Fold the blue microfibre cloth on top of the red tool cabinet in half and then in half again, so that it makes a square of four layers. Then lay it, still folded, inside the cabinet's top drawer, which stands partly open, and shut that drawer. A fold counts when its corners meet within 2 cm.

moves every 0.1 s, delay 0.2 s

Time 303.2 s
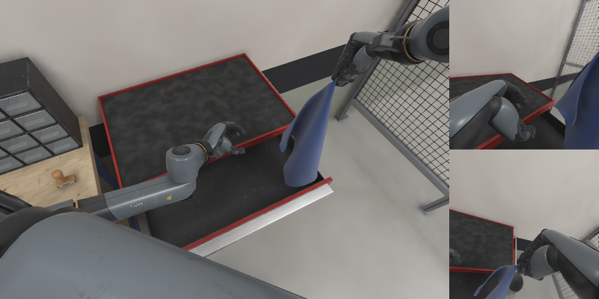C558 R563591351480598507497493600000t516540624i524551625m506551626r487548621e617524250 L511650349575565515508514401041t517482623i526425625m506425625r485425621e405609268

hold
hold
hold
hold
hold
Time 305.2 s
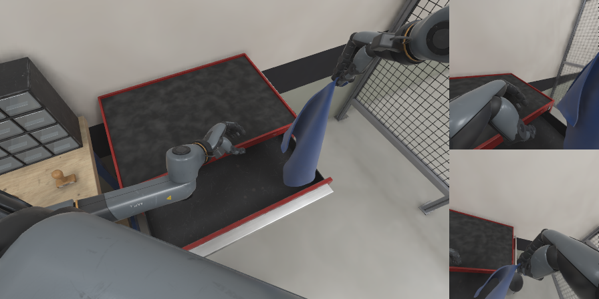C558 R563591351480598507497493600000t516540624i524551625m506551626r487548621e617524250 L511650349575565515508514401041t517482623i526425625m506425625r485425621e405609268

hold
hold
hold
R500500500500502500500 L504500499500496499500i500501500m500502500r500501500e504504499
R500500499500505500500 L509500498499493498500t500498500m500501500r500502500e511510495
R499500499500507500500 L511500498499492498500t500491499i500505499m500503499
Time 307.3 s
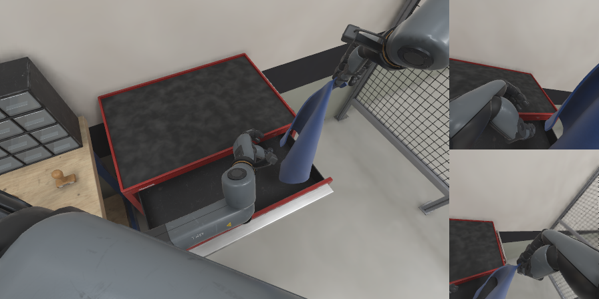C558 R563590351484598514535492593000t516540624i524551625m506551626r487548621e612516254 L529650347567559546554504416036t517479624i526427625m506427625r485426621e436624256

R499500499500507500500 L510500498499492498500e515501506
R499499500500506500500 L509499498499493498500e513500506
L505500499
hold
hold
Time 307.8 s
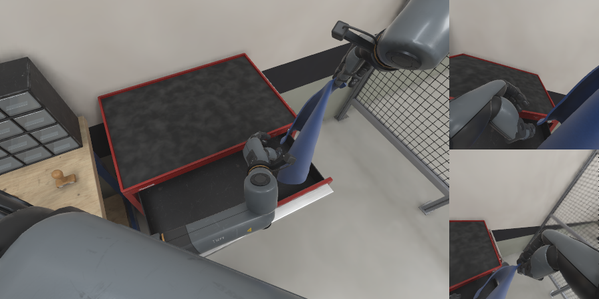C558 R563590351486598516547492588000t515540624i524551625m506551626r487548621e610515255 L535650346561557554566500425036t517479624i526427625m506427625r485426621e445625258

hold
hold
hold
hold
hold
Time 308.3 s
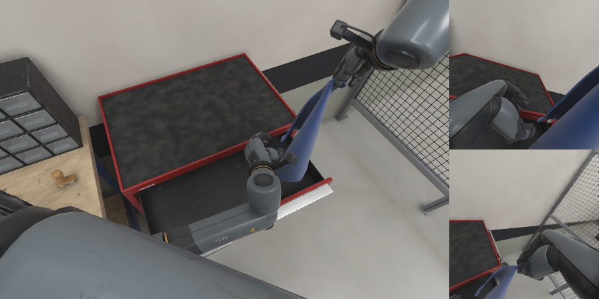C558 R563590351487598516547492588000t515540624i524551625m506551626r487548621e610515256 L535650346561557555567500426036t517479624i526427625m506427625r485426621e445625258

hold
hold
hold
hold
hold
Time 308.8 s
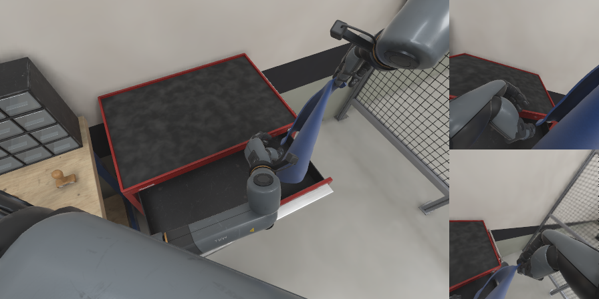C558 R563590351487598516547492588000t515540624i524551625m506551626r487548621e610515256 L535650346561557555567500425036t517479624i526427625m506427625r485426621e445625258

hold
hold
hold
hold
hold
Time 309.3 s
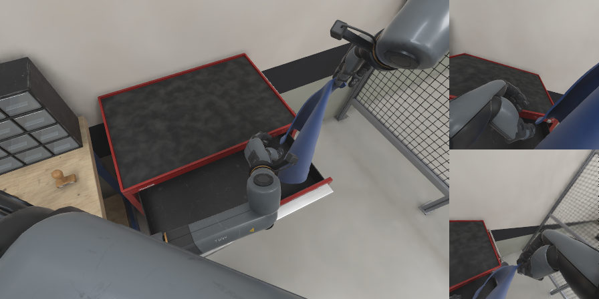C558 R563590351487598516547492588000t515540624i524551625m506551626r487548621e610515256 L535650346561557555567500425036t517479624i526427625m506427625r485426621e445625258

hold
hold
hold
hold
hold
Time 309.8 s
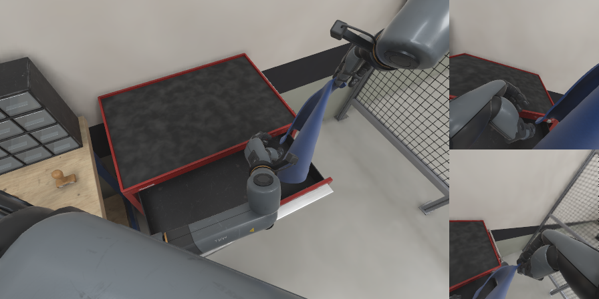C558 R563590351487598516547492588000t515540624i524551625m506551626r487548621e610515256 L535650346561557555567500425036t517479624i526427625m506427625r485426621e445625258

hold
hold
hold
hold
hold
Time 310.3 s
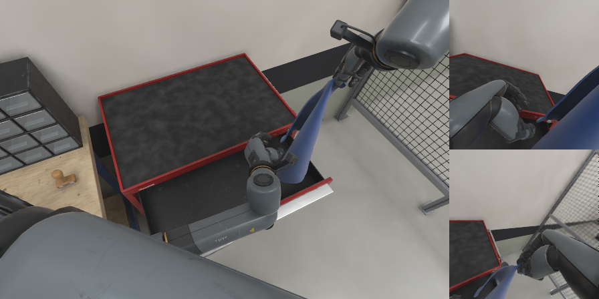C558 R563590351487598516547492588000t515540624i524551625m506551626r487548621e610515256 L535650346561557555567500425036t517479624i526427625m506427625r485426621e445625258

hold
hold
hold
hold
hold
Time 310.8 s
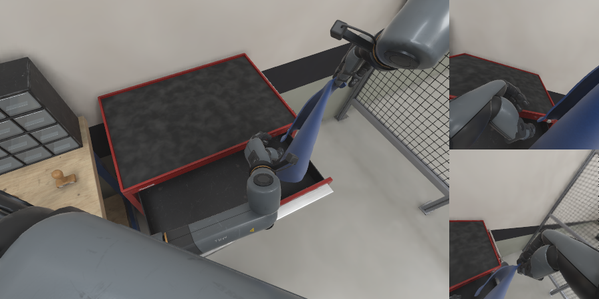C558 R563590351487598516547492588000t515540624i524551625m506551626r487548621e610515256 L535650346561557555567500425036t517479624i526427625m506427625r485426621e445625258

hold
hold
hold
hold
hold
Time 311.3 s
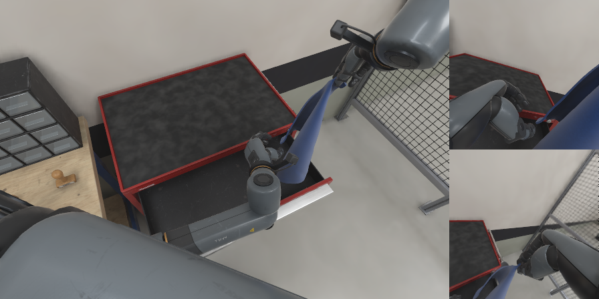C558 R563590351487598516547492588000t515540624i524551625m506551626r487548621e610515256 L535650346561557555567500425036t517479624i526427625m506427625r485426621e445625258

hold
hold
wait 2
L505500503500499500500t500499500i500501500m500501500r500501500
L511501507
L514501510
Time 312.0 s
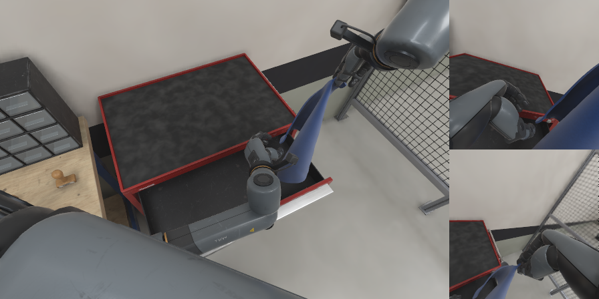C558 R563590351487598516547492588000t515540624i524551625m506551626r487548621e610515256 L535650346561557555567500426036t517479624i526427625m506427625r485426621e445625258

L514501511500499500500
L514502511
L513501510
L512500511
L512501511
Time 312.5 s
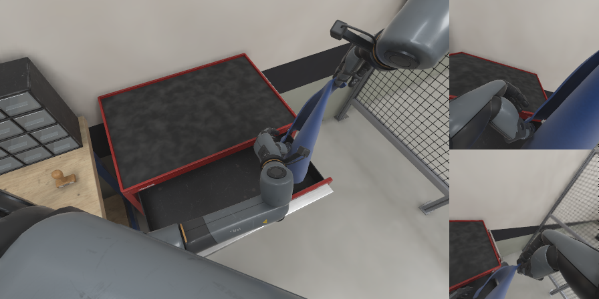C558 R563590351487598516547492588000t515540624i524551625m506551626r487548621e610515256 L543651352560557556568500427034t517478624i526428625m506428625r485427621e453625262

L511501510
L509500508
L505500505
hold
hold
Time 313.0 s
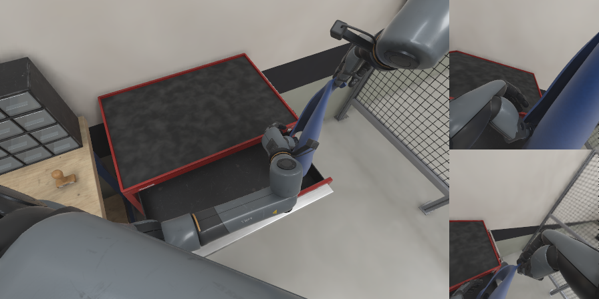C558 R563590351487598516547492588000t515540624i524551625m506551626r487548621e610515256 L548651357560557556568500427034t517478624i526428625m506428625r485427621e460623267

hold
hold
hold
hold
hold
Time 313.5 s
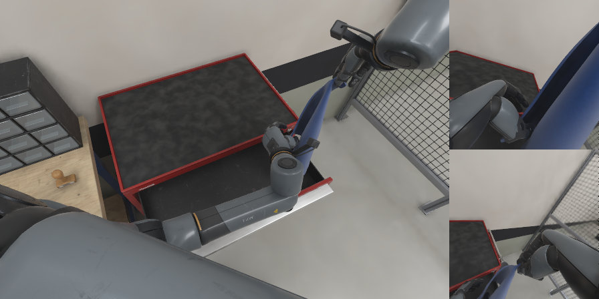C558 R563590351487598516547492588000t515540624i524551625m506551626r487548621e610515256 L549651357560557556568500427034t517478624i526428625m506428625r485427621e460623268

hold
hold
hold
hold
L502500502t500498500i500503500m500503500r500501500
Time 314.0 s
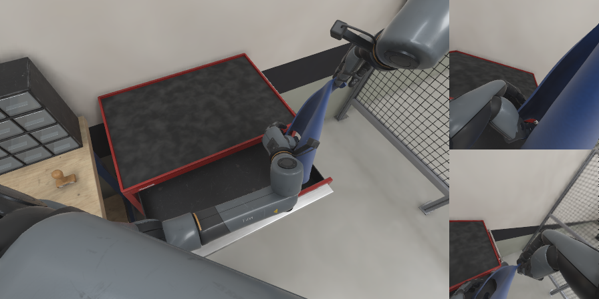C558 R563590351487598516547492588000t515540624i524551625m506551626r487548621e610515256 L549651357560557556568500427034t517478624i526428625m506428625r485427621e460623268

L504501504t500495500i499507500m500506500r500505500
L505501505t500495500m500506500
L505500504t500495500i499507500m500506500r500505500
L503500502t500495500i499507500m500506500r500505500
Lt500496500i499507500m500507500r500504500
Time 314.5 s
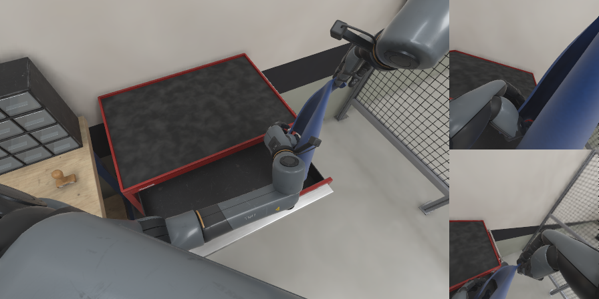C558 R563590351487598516547492588000t515540624i524551625m506551626r487548621e610515256 L550651359560557556568500427024t517474624i525434625m506434625r486432621e462623269

Lt500495500i499507499m500507499r500505500
Lt500495500i499507499m500507499r500505500
Lt500495500i499506500m500506500r500505500
Lt500495500i500505500m500505500r500505500
Lt500495500i499506500m500505500r500505500
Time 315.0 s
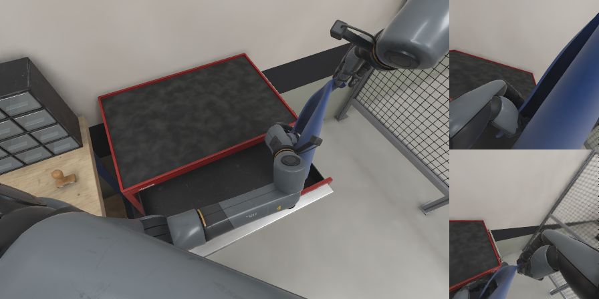C558 R563590351487598516547492588000t515540624i524551625m506551626r487548621e610515256 L551651359560557556568500427006t517467624i524445625m506444625r486439621e463623270

Lt500494500i499506499m500506500r500505500
Lt500493499m500506499r500505500
Lt500490497i499506498m500503498r501507500
Lt502475491i499514495m500508496r501507500
Lt505463483i498521490m500511494
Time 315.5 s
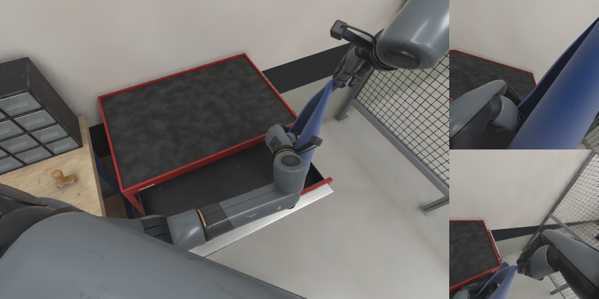C558 R563590351487598516547492588000t515540624i524551625m506551626r487548621e610515256 L551651359560557556568500427000t517465625i524449625m506449626r487446621e463623270

Lt506459479i498523488m500512493
Lm500512493
hold
hold
Lt506461480
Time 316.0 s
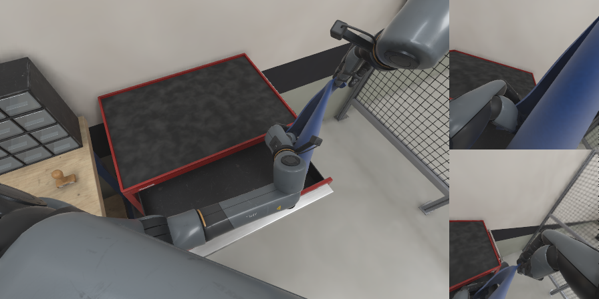C558 R563590351487598516547492588000t515540624i524551625m506551626r487548621e610515256 L551652359560557556568500427000t516463624i524449625m506450625r487452621e463623270

hold
hold
hold
hold
hold
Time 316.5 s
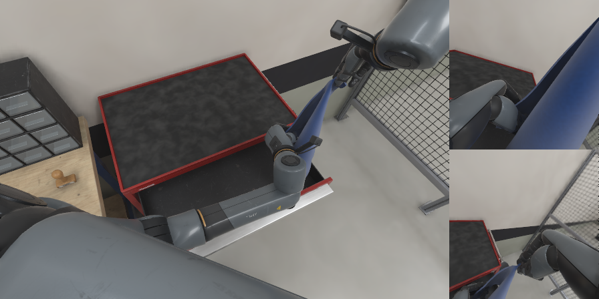C558 R563590351487598516547492588000t515540624i524551625m506551626r487548621e610515256 L551651359560557556568500427000t516463624i524449625m506450625r487453621e463623270

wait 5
R499499500 L494495499499500501500
R498499501 L487489498498501502500
R497498502500499500500 L480484496497501503500e482503498
R496497502500498499500 L475480495496501504500e474502506
R496496503500497499500 L472478495496501505500e472501508
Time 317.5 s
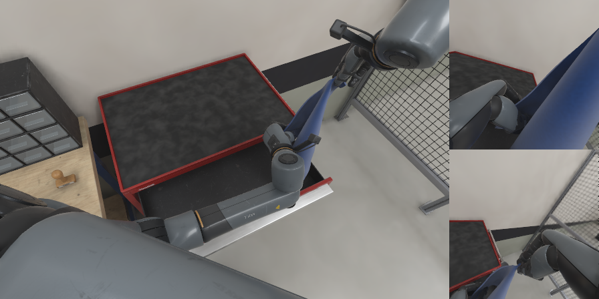C558 R563590351487598516547492588000t515540624i524551625m506551626r487548621e609515256 L548649359560559554568500426000t516463624i524449625m506450625r487453621e460623268

R496496504501497499500 L471477495496501505500e476501502
R497497504501498499500 L472476495495502505500e481501497
R497497503501498499500 L472476495495502506500e484500496
R497496503501497499500 L473476496495501506500e487500497
R496496504501497499500 L473476496495501506500e489499499
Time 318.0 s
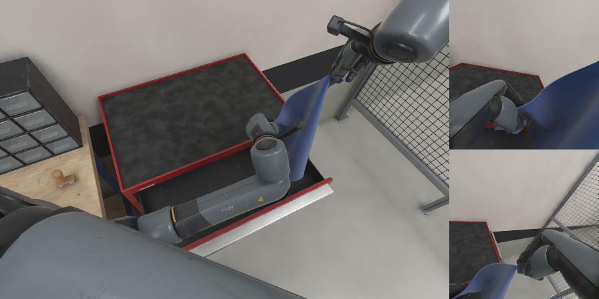C558 R561588353488598516543491590000t515540624i524551625m506551626r487548621e609514257 L534638355556568548565499424000t516463624i524449625m506450625r487453621e448624269

R495496505500497500500 L472475497496502506500
R494496506500496499500 L471474499497503507500
R493496507501495499500 L472475501498504507500
R492496508502495499500 L473475502498504508500
R492496509501495498500 L474474503497504509500e492496514
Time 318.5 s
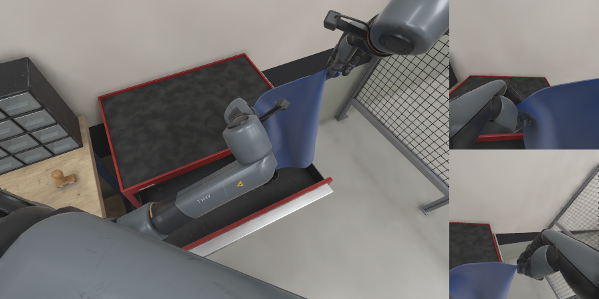C558 R559587356488598516537489592000t515540624i524551625m506551626r487548621e608514259 L518625353549577540562501422000t516463624i524449625m506450625r487453621e441623269

R491496510501494498500e493498508 L475473505496505509500e493495518
R491497511502494498500 L475473506496505510500e495494520
R490497512502494498500 L475474507496505510500e497493521
R489497512501493498500 L475474508496506511500e497491523
R489498513501493498500 L476474508496506511500e497490523
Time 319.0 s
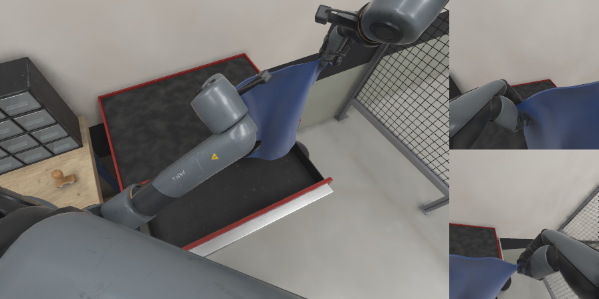C558 R554585361490598518527486595000t515540624i524551625m506551626r487548621e605514262 L503611354539587531554506416000t516463624i524449625m506450625r487453621e436621276

R487499516503494499500 L475477511497505510500e495489521
R485499519504495499500 L475482515498504508500e493490518
R481500523505496499500 L475488520499503507500e490491514
R478501527506497499500 L476494525500503506500
R478502529506498499500 L477497527500503505500
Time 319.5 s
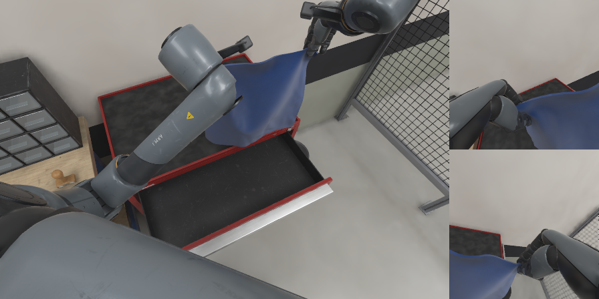C558 R547584369491598520515481597000t515540624i524551625m506551626r487548621e600516269 L489598360525594522544509411000t516463624i524449625m506450625r487453621e433616287

R479503529506498499500 L478498527500503505500
R479503529506497499500 L479498527501503505500
R479503529507497499500 L478497527501503505500
R479503529507498499500 L478497526501503505500
R478503529507498499500 L478497526501504505500
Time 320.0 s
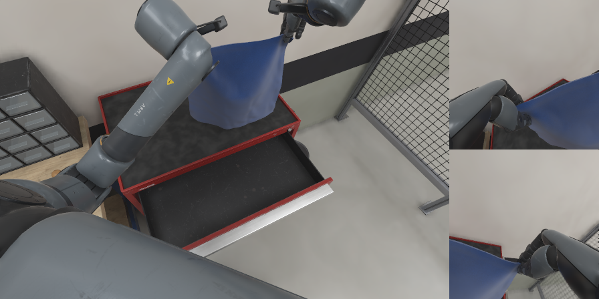C558 R536585385492595529509472595000t515540624i524551625m506551626r487548621e589520280 L477596374516597521538513408000t516463624i524449625m506450625r487453621e428611292

R478502529507498499500 L478498526501503506500e488488509
R479502529506498499500 L479498525500503505500e489488509
R480503527506497499500 L480498524500503505500
R482502524506498499500 L482497522501503504500
R485502522506498499500 L484498520501502504500
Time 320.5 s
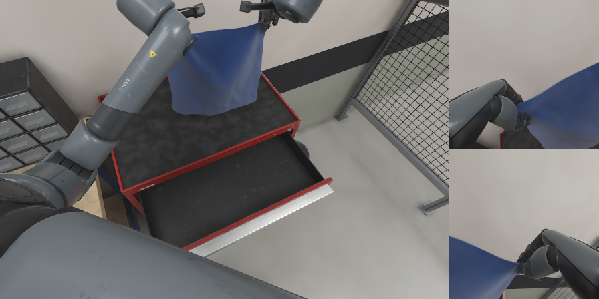C558 R524586401492592539505461592000t515540624i524551625m506551626r487548621e575529289 L464595388508598520530517406000t516463624i524449625m506450625r487453621e422605297

R487501520505498499500 L485498517501502504500
R488501517504499500500 L487498514501502503500
R489501514504499500500 L489498513501502503500
R491500512 L491499511
R494501510503499500500 L493499508500501502500
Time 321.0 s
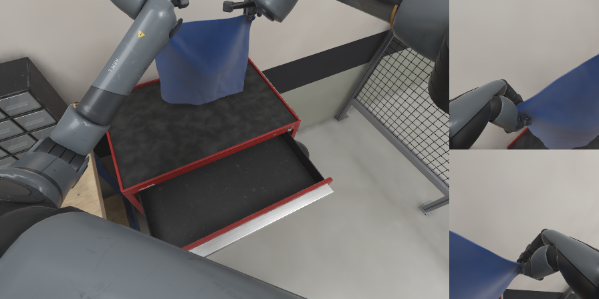C558 R515588413492588546501454589000t515540624i524551625m506551626r487548621e561538294 L455594399502598520525519405000t516463624i524449625m506450625r487453621e419601300

R497501506 L497499504
hold
L501499499
R501499499
hold
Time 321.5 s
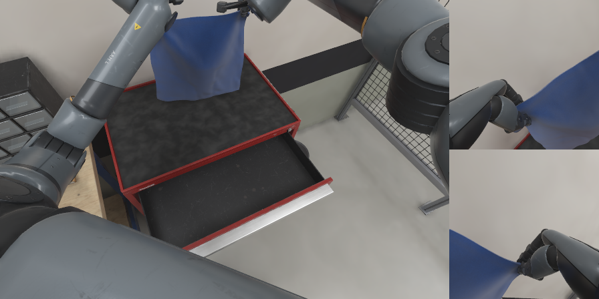C558 R512588417491587549500451587000t515540624i524551625m506551626r487548621e555543294 L452594403499598520523520405000t516463624i524449625m506450625r487453621e419599302

hold
hold
hold
hold
hold
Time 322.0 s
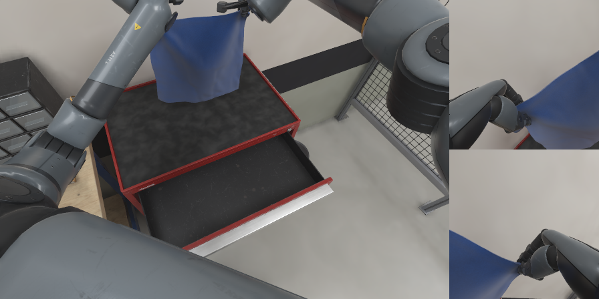C558 R512588417491587549500451587000t515540624i524551625m506551626r487548621e555543294 L452594403499598520523520405000t516463624i524449625m506450625r487453621e419599302

hold
hold
hold
hold
hold
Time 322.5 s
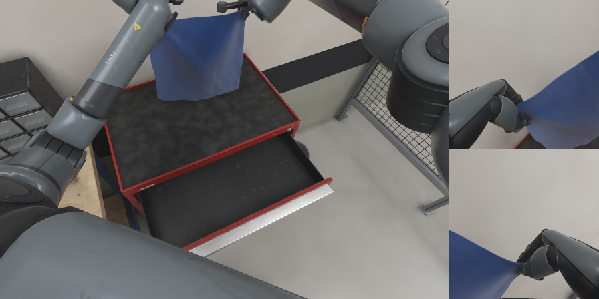C558 R512588417491587549500451587000t515540624i524551625m506551626r487548621e555543294 L452594403499598520523520405000t516463624i524449625m506450625r487453621e419599302

hold
hold
hold
hold
hold
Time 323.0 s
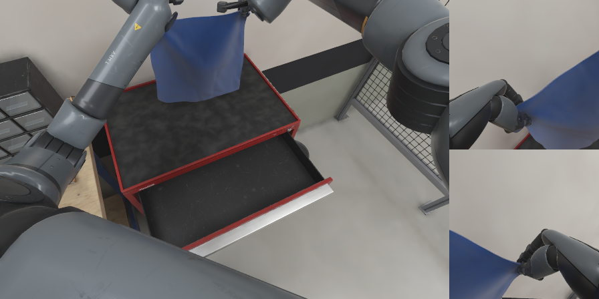C558 R512588417491587549500451587000t515540624i524551625m506551626r487548621e555543294 L452594403499598520523520405000t516463624i524449625m506450625r487453621e419599302

hold
hold
hold
hold
hold
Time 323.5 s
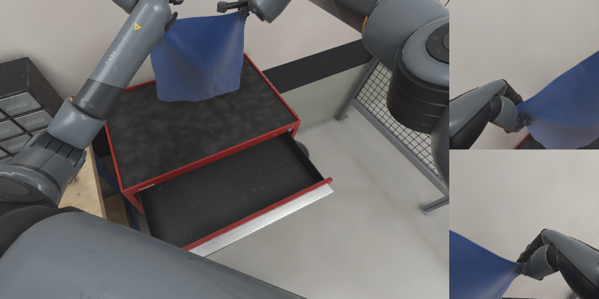C558 R512588417491587549500451587000t515540624i524551625m506551626r487548621e555543294 L452594403499598520523520405000t516463624i524449625m506450625r487453621e419599302

hold
hold
hold
hold
R500508499 L501509498
